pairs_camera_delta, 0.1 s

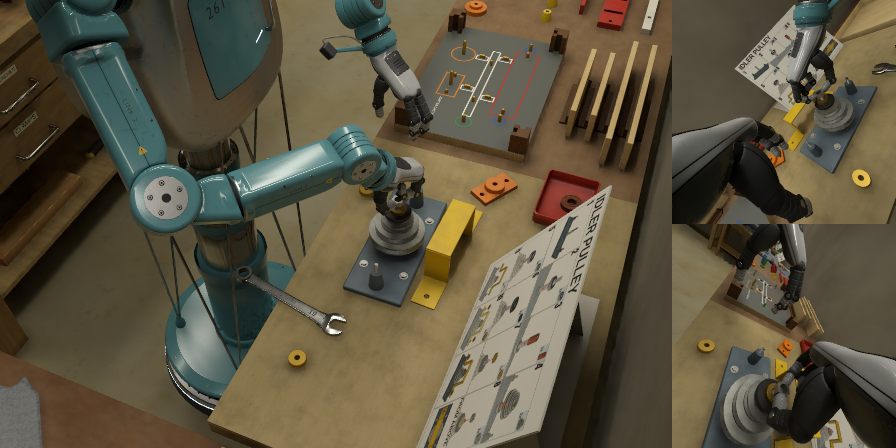R 110 -31 1266, 5 66 75, 81 -47 36, 7, tips 18 31 106, 18 61 108, 6 45 62. L 115 -190 1353, 4 67 74, -72 -50 48, 72, tips 15 -3 124, 24 -90 125, 6 -90 125. Base. Camera 1899, -4 -67 -74

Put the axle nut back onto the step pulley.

R: position x=+0 y=+0 z=+1 grip=-7 thumb thumb_x=+0 thumb_y=+3 thumb_z=-2 index index_x=+1 index_y=-5 index_z=-3 middle middle_x=+0 middle_y=+0 middle_z=+0 | L: position x=+0 y=+0 z=+0 grip=-1 index index_x=+0 index_y=-1 index_z=+0 middle middle_x=+0 middle_y=+0 middle_z=+0 | base forward=+0 left=+0 turn_left=+0.0
